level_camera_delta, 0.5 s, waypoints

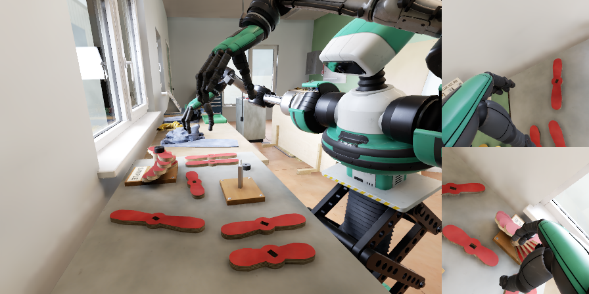R -81 165 787, 1 100 1, -95 1 -32, 65, tips 15 8 125, 24 88 126, 6 88 125, -10 40 66, -21 39 59. L 15 29 477, 0 100 0, 92 0 39, 96, tips 15 12 123, 21 -106 124, 4 -106 125, -13 -107 122, -28 -104 102. Base. Camera 362, -1 29 96, 100 2 0

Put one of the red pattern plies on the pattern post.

R483640436500506500504t500497500i500501500m500501500r500500501l500500500 L500500500
